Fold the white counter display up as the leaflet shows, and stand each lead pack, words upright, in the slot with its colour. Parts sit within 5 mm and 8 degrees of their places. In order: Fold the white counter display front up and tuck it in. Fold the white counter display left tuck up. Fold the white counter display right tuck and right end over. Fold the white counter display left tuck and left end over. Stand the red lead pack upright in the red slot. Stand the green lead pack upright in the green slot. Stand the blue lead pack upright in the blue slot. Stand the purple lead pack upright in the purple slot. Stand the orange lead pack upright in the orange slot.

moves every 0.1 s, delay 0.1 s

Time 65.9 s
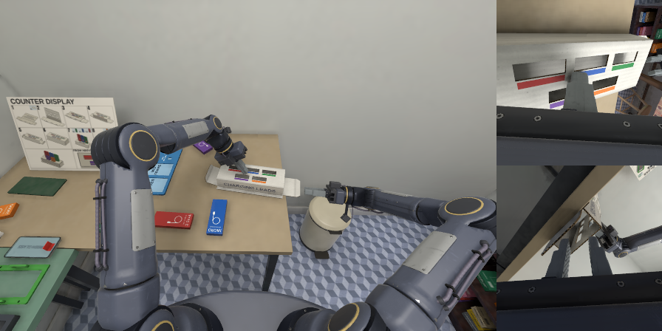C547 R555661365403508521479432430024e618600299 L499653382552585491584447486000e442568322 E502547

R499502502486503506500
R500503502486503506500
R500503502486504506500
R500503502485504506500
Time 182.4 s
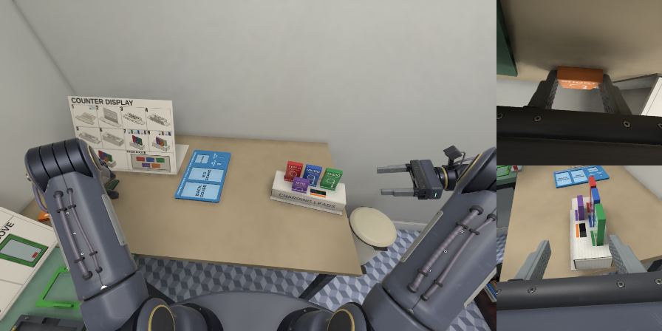C547 R601622347412539525528500596076e596560294 L334665346423562483522500402053e414572314 E502547

L500500499500500500495
hold
hold
L500496499500500500504
L500490499
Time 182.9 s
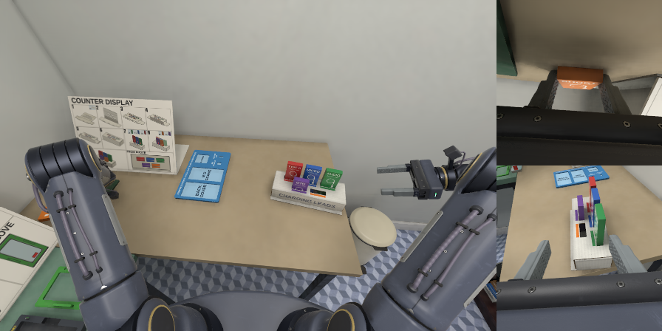C548 R601622347412540525528500596076e596560294 L334664346423561482522500402052e414572314 E502547

L505481500
L511473500
L519467500
L526465499501500500500
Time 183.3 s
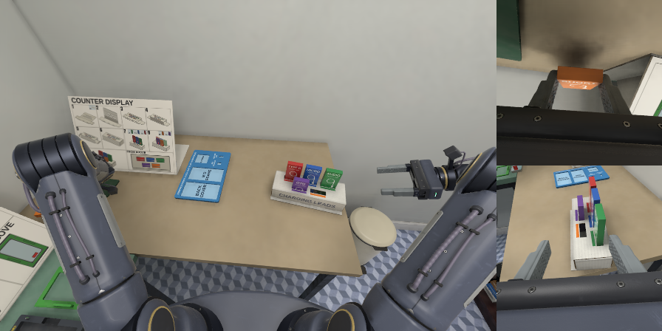C548 R601622347412540525528500596076e596560294 L339653346423561483522500402052e417564309 E502547

L534467497505499498500
L540468494508498496500
L543474493510498495500
L543481495510498495500
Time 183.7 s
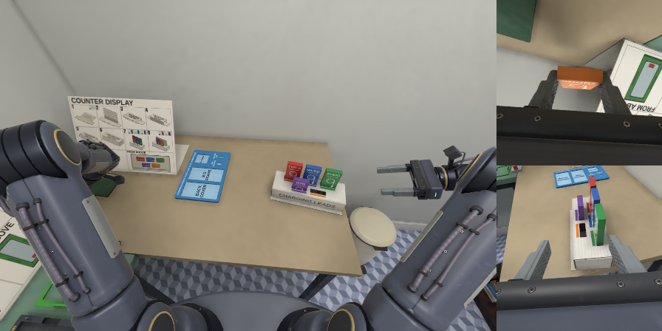C547 R601622347412539525528500596076e596560294 L356640344426567489523509403052e423550297 E502547

L543486497510497495500
L544488498510497495500
L544490498510497495500
L543491497509497494500
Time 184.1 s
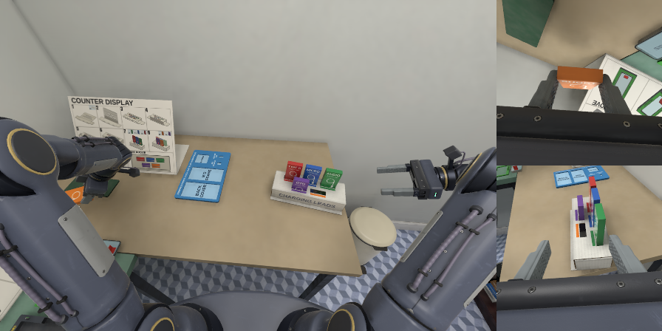C547 R601622347412539525528500596076e596560294 L375635344431573497528522407052e427542286 E502547

L544491498509497494500
L543492499509497494500
L544494500509497494500
L542495499509496494500
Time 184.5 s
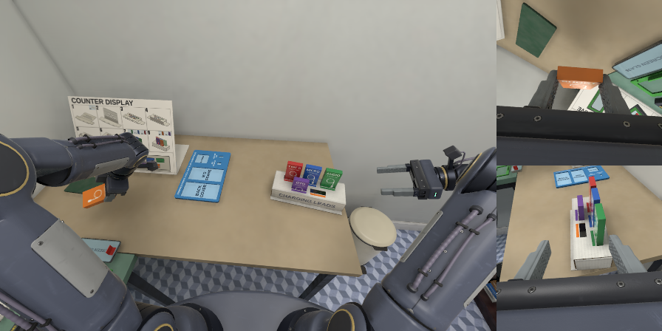C547 R601622347412539525528500596076e596560294 L394632343438578504534532412052e429539278 E502547

L543494499509496493500
L543494499509497493500
L543495499509497493500
L543495499508496493500
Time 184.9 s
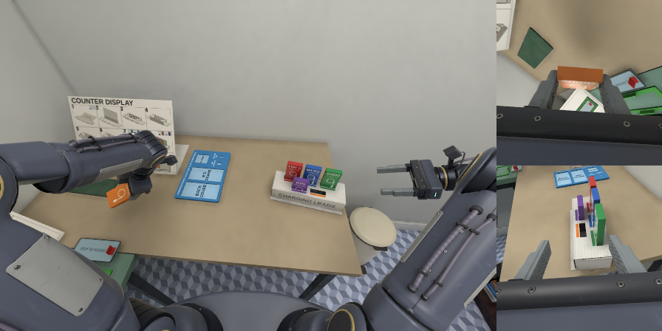C547 R601622347412539525528500596076e596560295 L413629343446583513542540419052e429537273 E502547

L543496500508496493500
L543497500508497493500
L543497501508497492500
L543497501508496492500
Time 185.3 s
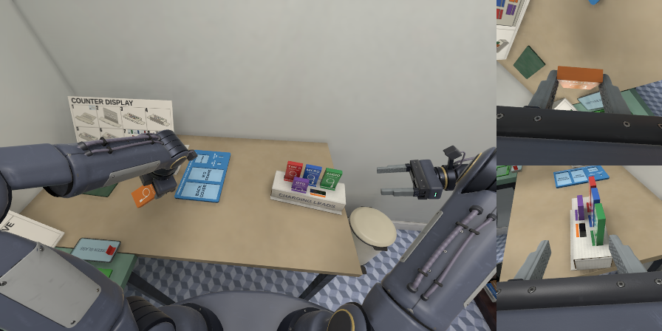C547 R601623347412539525528500596076e596560295 L433628344454586520551545427052e431536271 E502547

L542498500507496492500
L543498500507496492500
L543498500507496492500
L543498500507497492500
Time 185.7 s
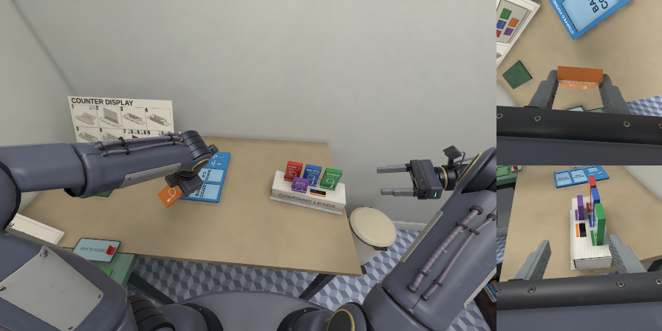C547 R601623347412539525528500596076e596560294 L451627344462589527561546435052e434535273 E502547

L544498500507497491500
L543498500507496491500
L543499501507496491500
L543499501506496491500
